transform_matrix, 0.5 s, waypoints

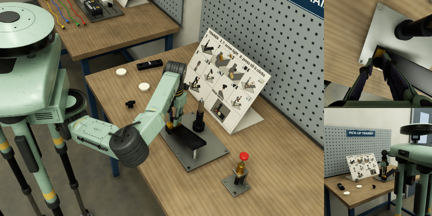R 621 55 82, 0 0 -100, 71 -71 0, 23. Base. Camera 469 -876 1037, 8 72 -69, 99 -10 1
matrix: 0.705 0.709 0.001 0.621 0.709 -0.705 -0.002 0.055 0.000 0.002 -1.000 0.082; gripper: 0.023
base: 0.000 0.000 0.000

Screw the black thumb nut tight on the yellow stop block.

matrix: 0.941 -0.338 0.002 0.623 -0.338 -0.941 0.007 0.056 0.000 -0.007 -1.000 0.081; gripper: 0.015
